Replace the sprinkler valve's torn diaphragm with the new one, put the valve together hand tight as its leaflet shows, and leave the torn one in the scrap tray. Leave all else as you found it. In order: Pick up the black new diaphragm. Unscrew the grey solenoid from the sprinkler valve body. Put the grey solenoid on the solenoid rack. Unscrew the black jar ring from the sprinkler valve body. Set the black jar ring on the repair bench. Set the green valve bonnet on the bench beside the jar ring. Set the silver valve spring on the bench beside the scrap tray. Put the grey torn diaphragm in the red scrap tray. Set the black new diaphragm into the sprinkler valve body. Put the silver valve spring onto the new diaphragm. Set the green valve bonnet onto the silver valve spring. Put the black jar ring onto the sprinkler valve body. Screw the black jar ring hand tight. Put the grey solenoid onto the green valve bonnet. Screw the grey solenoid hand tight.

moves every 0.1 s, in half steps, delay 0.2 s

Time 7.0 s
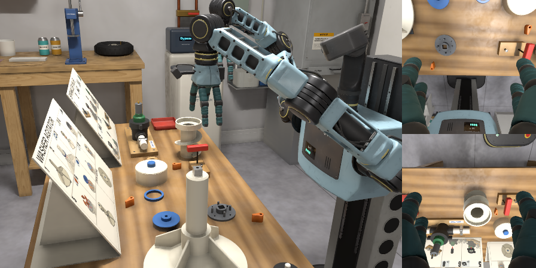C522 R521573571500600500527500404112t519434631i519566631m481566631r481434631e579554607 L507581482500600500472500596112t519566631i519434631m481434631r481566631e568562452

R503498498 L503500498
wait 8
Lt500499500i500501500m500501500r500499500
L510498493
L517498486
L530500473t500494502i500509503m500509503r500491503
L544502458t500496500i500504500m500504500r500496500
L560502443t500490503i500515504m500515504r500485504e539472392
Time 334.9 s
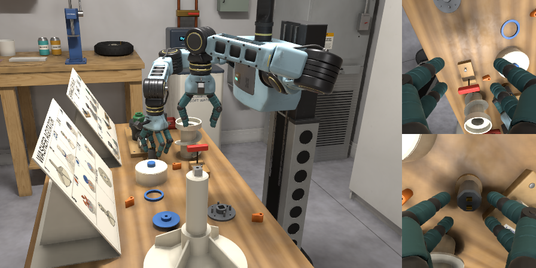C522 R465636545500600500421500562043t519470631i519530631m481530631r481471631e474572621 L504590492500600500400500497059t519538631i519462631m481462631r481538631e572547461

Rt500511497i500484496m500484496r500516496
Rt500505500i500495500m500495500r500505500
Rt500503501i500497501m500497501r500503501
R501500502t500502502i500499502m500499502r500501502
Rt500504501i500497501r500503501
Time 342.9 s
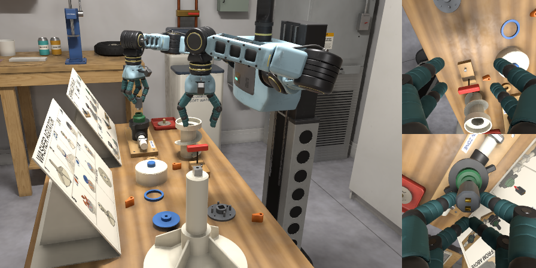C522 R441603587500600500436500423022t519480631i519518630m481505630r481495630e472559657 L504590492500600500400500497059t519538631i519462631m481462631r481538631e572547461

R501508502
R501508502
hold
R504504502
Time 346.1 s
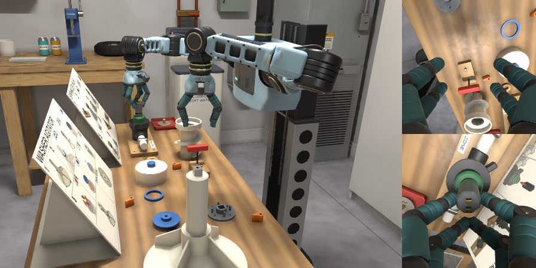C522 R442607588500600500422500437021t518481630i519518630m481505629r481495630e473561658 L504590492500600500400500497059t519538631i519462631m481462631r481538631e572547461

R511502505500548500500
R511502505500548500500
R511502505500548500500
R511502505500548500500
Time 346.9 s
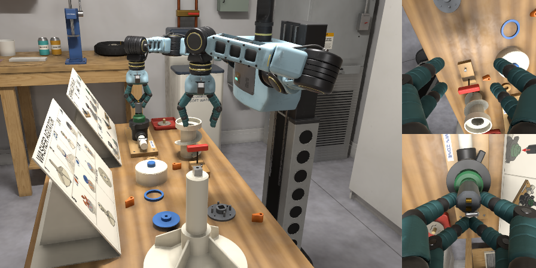C522 R444607589500600500401500485021t518481630i519518630m481505629r481495630e473562660 L504590492500600500400500497059t519538631i519462631m481462631r481538631e572547461

R510502501502546499500
R512502499502546499500
R512502499502548499500
R512502499500548500500
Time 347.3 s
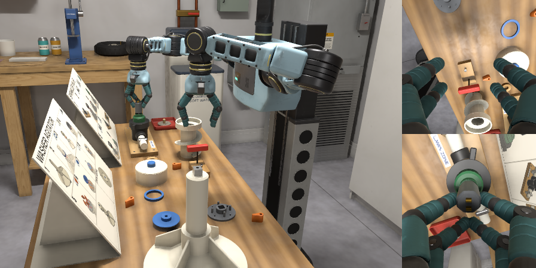C522 R445607589500600500401500516021t518481630i519518630m481505629r481495630e473562661 L504590492500600500400500497059t519538631i519462631m481462631r481538631e572547461

R511502498500548500500
R511502498500548500500
R509502496500548500500
R509502496500548500500
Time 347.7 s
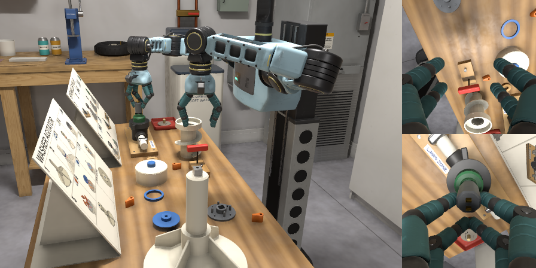C522 R447607589500600500408500539021t518481630i519518630m481505629r481495630e473562661 L504590492500600500400500497059t519538631i519462631m481462631r481538631e572547461

R509502496500548500500
R509502496500548500500
R508502494500548500500e498494494
R507502496502546499500
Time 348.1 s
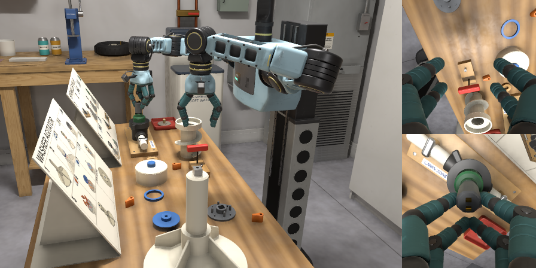C522 R448607589500600500425500566021t518481630i519518630m481505629r481495630e473562661 L504590492500600500400500497059t519538631i519462631m481462631r481538631e572547461

R506502494502546499500
R506502494500548500500
R506502494500548500500
R506502494500548500500i499461475
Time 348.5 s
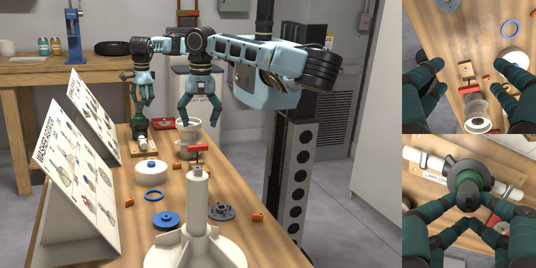C522 R449607588500600500446500584021t518481630i519518630m481505629r481495630e473561660 L504590492500600500400500497059t519538631i519462631m481462631r481538631e572547461

R504502492500548500500i499461475
R504502492500548500500i499461475
R504502492500548500500i499461475
R503502493500548500500i499461475
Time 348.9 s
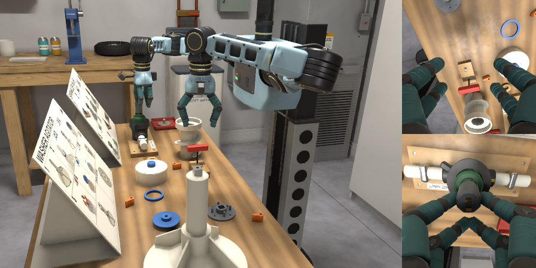C522 R449607587500600500468500595021t518481630i519518630m481505629r481495630e473561659 L504590492500600500400500497059t519538631i519462631m481462631r481538631e572547461

R503502493500548500500i499461475
R503502493500548500500i499461475
R501502494500548500500i499461475
R500502493500548500500i499461475
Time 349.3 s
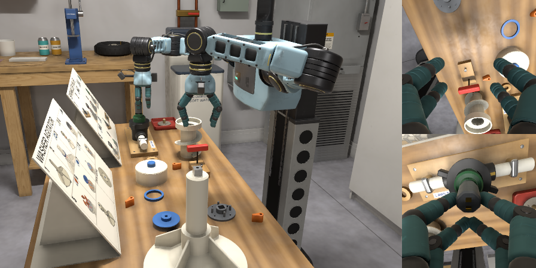C522 R450607585500600500498500600020t518481630i519518630m481505629r481495630e472561658 L504590492500600500400500497059t519538631i519462631m481462631r481538631e572547461

R500500493500548500500i499461475
R500500493500546500500i499461475
R499500496499532498500i499461475
Ri498461475
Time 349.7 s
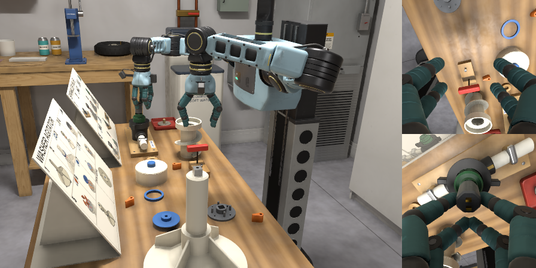C522 R450607584500600501526500597020t518481630i519518630m481505629r481495630e472561656 L504590492500600500400500497059t519538631i519462631m481462631r481538631e572547461

Ri498461475
Ri498461475
Ri498461475
Ri498461475
Ri498461475
Ri498461475
Ri498461475
Ri498461475
R500500500500510500500i498461475
R499500498500524500500i498461475
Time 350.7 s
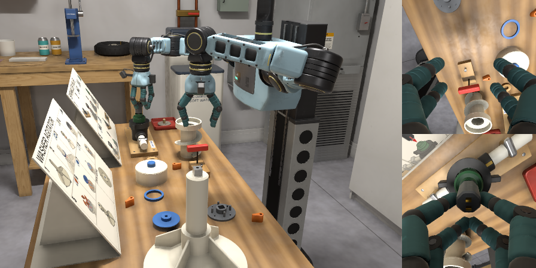C522 R450607583500600500533500594020t518481630i519518630m481505629r481495630e472561656 L504590492500600500400500497059t519538631i519462631m481462631r481538631e572547461

R498502497500538500500i498461475
R497502495500546500500i498461475
R497502495498548501500i498461475e499494491
R497500495500548500500i498461475
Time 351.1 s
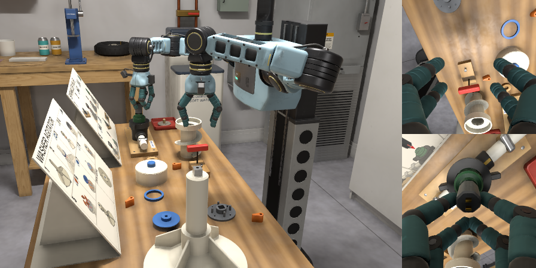C522 R449607583500600500549500587020t518481630i519518630m481505629r481495630e472561655 L504590492500600500400500497059t519538631i519462631m481462631r481538631e572547461

R497500495500548500500i498461475
R495500496500548500500i498461475
R496502498500548500500i498461475
R496502498500548500500i498461475
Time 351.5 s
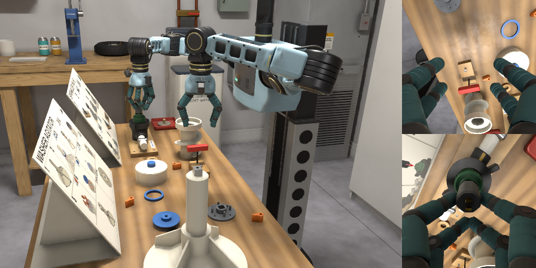C522 R449607582500600500572500570020t518481630i519518630m481505629r481495630e472560654 L504590492500600500400500497059t519538631i519462631m481462631r481538631e572548461

R494502499500548500500t501523490i498463478m500470478r500530478
R494502499500548500500t501524489i498462476m500469476r500532476
R494502499500548500500t501525489i498461475m500467475r500533475
R494502502500548500500i498461475
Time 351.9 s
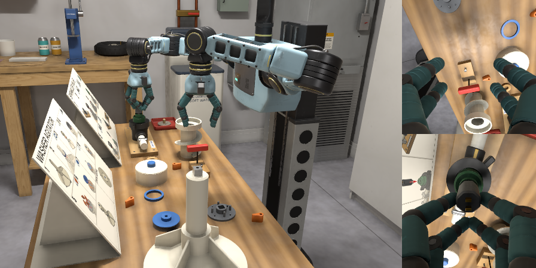C522 R448607581500600500588500547021t519481630i519518630m481505629r481495630e472560653 L504590492500600500400500497059t519538631i519462631m481462631r481538631e572548461

R494502502500548500500i498461475
R494502502498548501500i498461475
R492502503500548500500i498461475
R493502504500548500500i498461475
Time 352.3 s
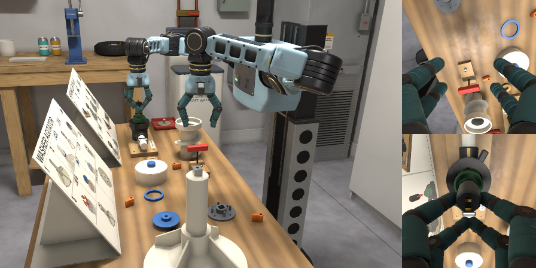C522 R446608580500600500598500520020t519481631i519518630m481505629r481495630e471560652 L504590492500600500400500497059t519538631i519462631m481462631r481538631e572548461

R493502504500548500500i498461475
R494502506500550500500i498461475
R494502506500550500500i498461475
R496502508500548500500i498461475
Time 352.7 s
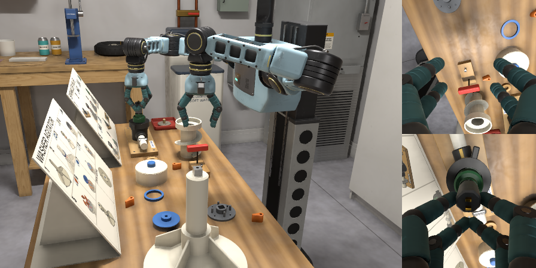C522 R445608580500600500600500492020t519481631i519518630m481505629r481495630e471560651 L504590492500600500400500497059t519538631i519462631m481462631r481538631e572548461

R496502508500548500500i498461475
R494500509500548500500i498461475
R494502509500548500500i498461475
R495502511500548500500i498461475
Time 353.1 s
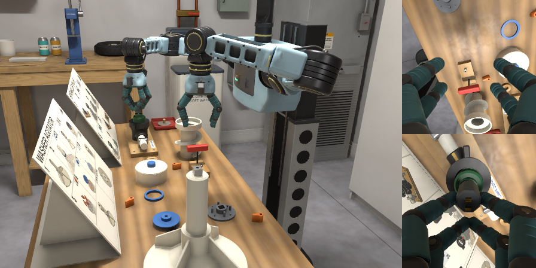C522 R444608580500600500593500464020t519481631i519518630m481505629r481495630e471560651 L504590492500600500400500497059t519538631i519462631m481462631r481538631e572548461

R495502511500548500500i498461475
R495502511500550500500i498461475
R497502509500550500500i498461475
R498502511500548500500i498461475
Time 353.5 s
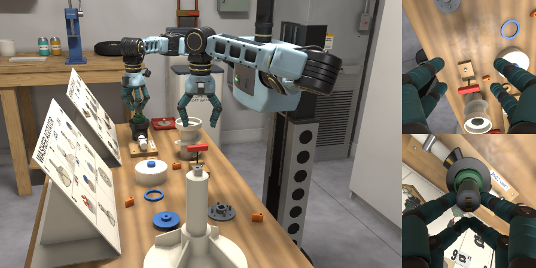C522 R443608580500600500582500442020t519481631i519518630m481505629r481495630e471560651 L504590492500600500400500497059t519538631i519462631m481462631r481538631e572548461

R499502510500548500500i498461475
R499502510500548500500i498461475
R501502512500548500500i498461475
R501502512500548500500i498461475
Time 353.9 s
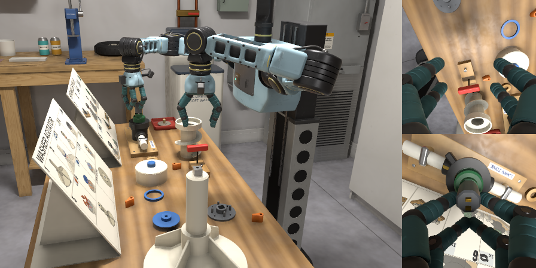C522 R441608581500600500559500419020t519481631i519518630m481505629r481495630e471560652 L503590492500600500400500497059t519538631i519462631m481462631r481538631e572548461

R501502512500548500500i499461475
R502502511500548500500i499461475
R502502511500548500500i499461475
R502502511500548500500i499461475
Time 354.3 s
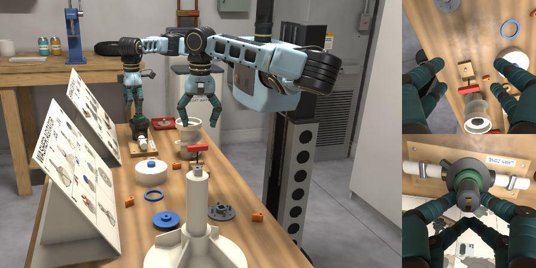C522 R441608583500600500534500406020t519481631i519518630m481505629r481495630e472560653 L503590492500600500400500497059t519538631i519462631m481462631r481538631e572548461

R504502509500540500500i499461475
Ri499461475
Ri499461475
hold
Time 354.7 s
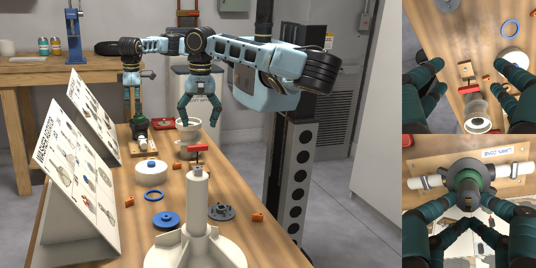C522 R440608584500600500511500401020t519481631i519518630m481505629r481495630e472560654 L503590492500600500400500497059t519538631i519462631m481462631r481538631e572548461

hold
R503498501500500500500
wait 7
Rt499524489i499463476m500469476r500532476
Rt500512496i500480492m500483491r500517491
Rt500499500i500501500m500501500r500499500
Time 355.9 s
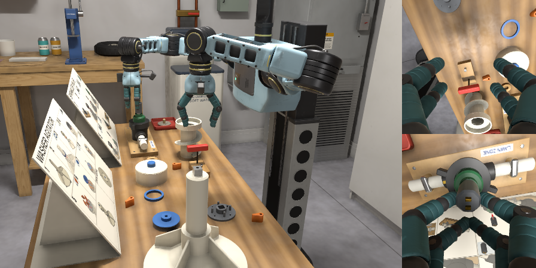C522 R440608584500600500509500400020t519481631i519518630m481505629r481495630e472560653 L503590492500600500400500497059t519538631i519462631m481462631r481538631e572548461

Rt501498500i500502500m500502500r500498500
R501500502t500496500i500504500m500504500r500496500
Rt500490500i500511500m500517500r500483500
Rt500489500i500511500m500518501r500482501
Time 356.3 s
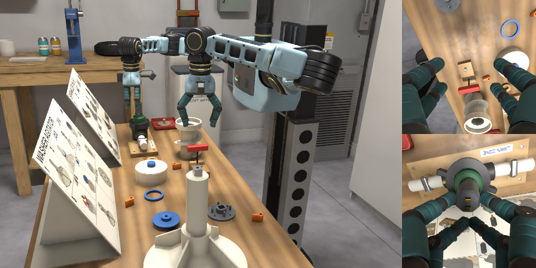C522 R440607584500600500510500400026t519478631i519520631m481507630r481493630e472560653 L504590492500600500400500497059t519538631i519462631m481462631r481538631e572548461

Rt500495500i500505500m500515501r500484501
Rt500502500i500499500
R503500501500490500500i500498500m500504500
R506500498500472500500
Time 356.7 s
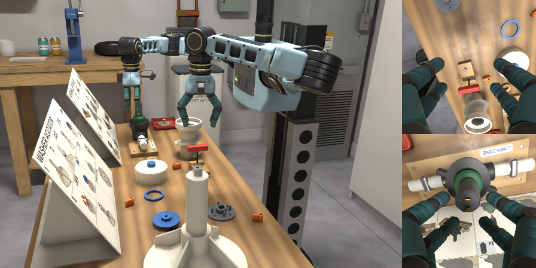C522 R440608584500600500510500400044t519469631i519529631m481524631r481476631e472560653 L504590492500600500400500497059t519538631i519462631m481462631r481538631e572548461

R507500496500448500500
R509500492500424500500
R509500489500406500500
R511498488500398500500
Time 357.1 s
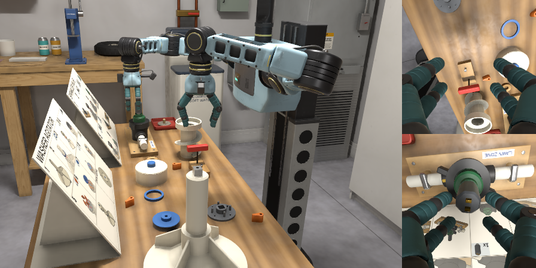C522 R441608583500600500523500403039t519472631i519527631m481527631r481474631e472560653 L504590492500600500400500497059t519538631i519462631m481462631r481538631e572548461

R514498488500396500500
R515498490500398500500
R516498492500398500500
R516498494500398500500
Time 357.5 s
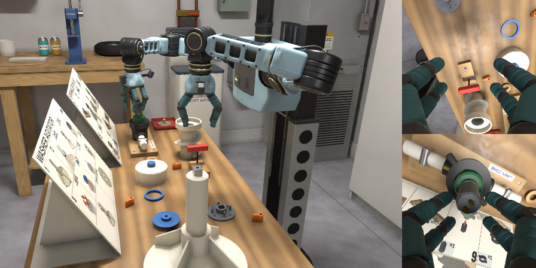C522 R442608581500600500577500436039t519472631i519527631m481527631r481473631e471561651 L504590492500600500400500497059t519538631i519462631m481462631r481538631e572548461

R518498498500396500500
R517500501500396500500
R518500502500396500500
R518500505500396500500
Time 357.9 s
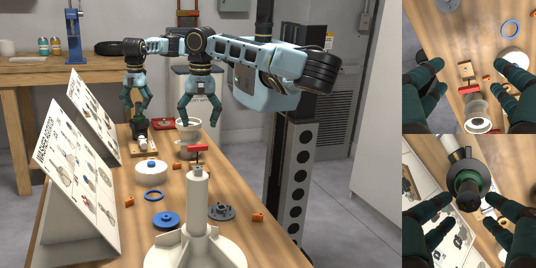C522 R445608580500600500600500491039t519472631i519527631m481527631r481473631e471561651 L504590492500600500400500497059t519538631i519462631m481462631r481538631e572548461

R518500509499396498500
R518500512499396498500
R516500513500398500500
R513498516500398500500
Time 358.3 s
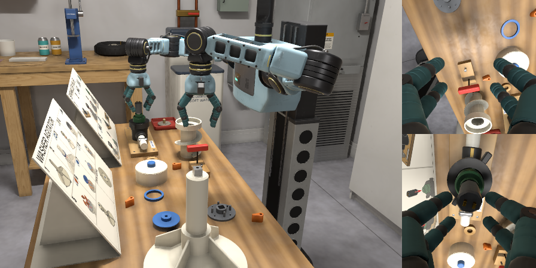C522 R448608581500600500586500550039t519472631i519527631m481527631r481473631e472562653 L504590492500600500400500497059t519538631i519462631m481462631r481538631e572548461

R509498518500398500500
R508498519500396500500
R506498520500396500500
R504498521500396500500e504496517
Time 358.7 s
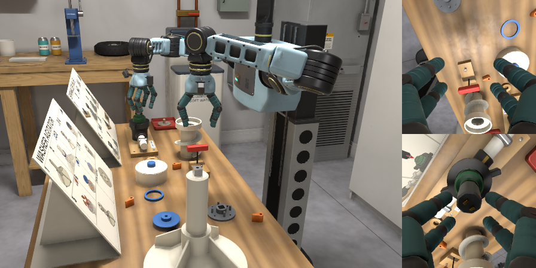C522 R449608583500600500542500591039t519472631i519527631m481527631r481473631e472562656 L504590492500600500400500497059t519538631i519462631m481462631r481538631e572548461

R502498521500396500500
R498500518500396500500
R497500517500398500500
R494500516500398500500
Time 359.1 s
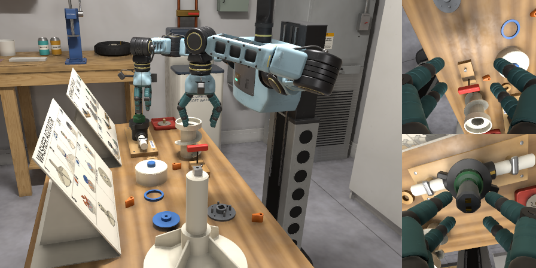C522 R450608586500600500490500599039t519472631i519527631m481527631r481473631e473562658 L504590492500600500400500497059t519538631i519462631m481462631r481538631e572548461

R491498516500396500500
R490498514500396500500
R489498512500396500500
R488500511500396500500
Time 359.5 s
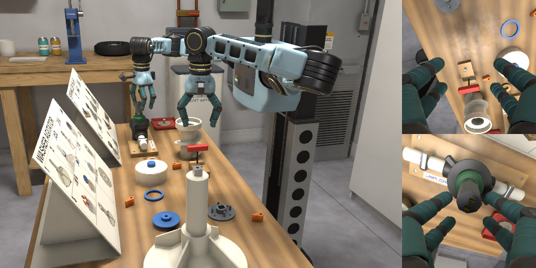C522 R448608588500600500429500571039t519472631i519527631m481527631r481473631e473563660 L504590492500600500400500497059t519538631i519462631m481462631r481538631e572548461

R486500507500396500500
R486500504501396502500
R486498500501396502500
R484498498500398500500
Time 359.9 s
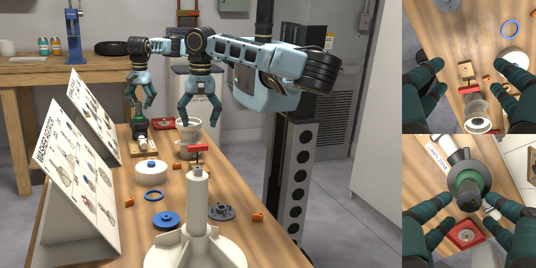C522 R446608589500600500401500517039t519472631i519527631m481527631r481473631e473563661 L504590492500600500400500497059t519538631i519462631m481462631r481538631e572548461

R485498496500398500500e497494488
R486498493500398500500
R487498492500406500500
R491500494500422500500
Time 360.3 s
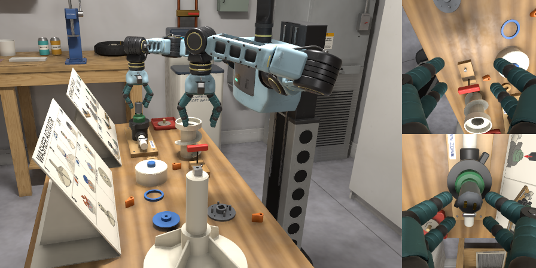C522 R443607589500600500409500458039t519472631i519527631m481527631r481473631e473562659 L504590492500600500400500497059t519538631i519462631m481462631r481538631e572547461

R495500496500448500500
hold
hold
R501498502
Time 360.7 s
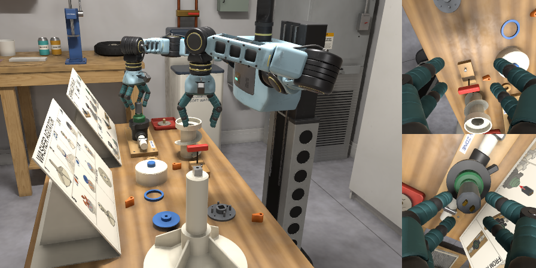C522 R441608587500600500435500424039t519472631i519527631m481527631r481473631e472562657 L504590492500600500400500497059t519538631i519462631m481462631r481538631e572547461

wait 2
Rt499501500i500499500m500499500r500502500
Rt499505499i500493499m500493499r500508498
R502500503t500501500i500499500m500499500r500502500
Rr500498500
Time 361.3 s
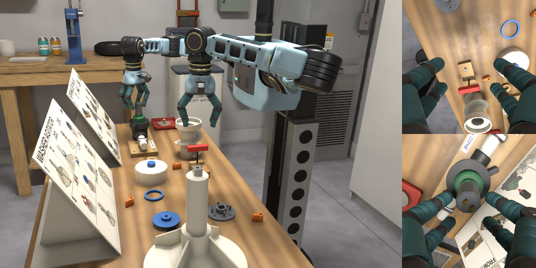C522 R441607587500600500436500423036t518474631i519526631m481525631r481475631e472562657 L504590492500600500400500497059t519538631i519462631m481462631r481538631e572547461

Rr500496501
R501500502
Rr500499500
hold
Rt500501500m500499500r500502500
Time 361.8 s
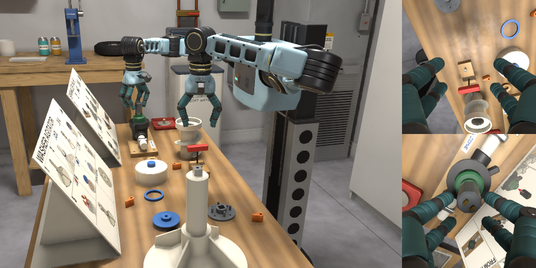C522 R441608587500600500436500423036t519474631i519526631m481525631r481474631e472562657 L504590492500600500400500497059t519538631i519462631m481462631r481538631e572547461

Rt500505500i500496500m500496500r500505500
hold
Rt500505500m500496500r500505500
Rt500505500i500496500m500496500r500505500
Rt499500500i500496500m500496500r500505500
Rt500499500m500496500r500505500
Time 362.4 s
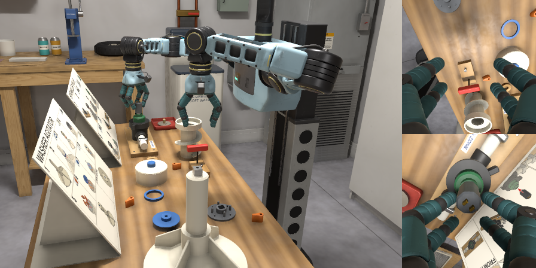C522 R441608587500600500436500423027t519479631i519522631m481521631r481479631e472562657 L504590492500600500400500497059t519538631i519462631m481462631r481538631e572547461

Ri500501500m500496500r500505500
Rm500496500r500505500
Rm500496500r500505500
Rm500496500r500505500
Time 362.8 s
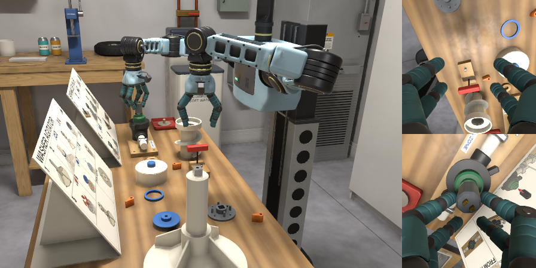C522 R441608587500600500436500423027t519478631i519521631m481517631r481485631e472562657 L504590492500600500400500497059t519538631i519462631m481462631r481538631e572547461

Rm500496500r500505500
Rm500496500r500505500
Rm500501500r500505500
Rt500502500i500498500m500499500r500502500
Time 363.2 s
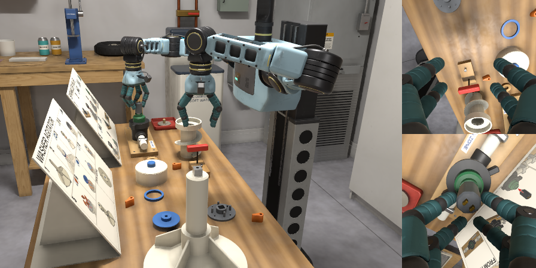C522 R441608587500600500436500423028t519478631i519522631m481513631r481490631e472562657 L504590492500600500400500497059t519538631i519462631m481462631r481538631e572547461

Rt500513496i500482494m500484493r500516492
Rt500523490i500468485m500470482r500528480
Rt500527486i500462478m500466475r500533473
R501498502t500525487m500468476r500531475
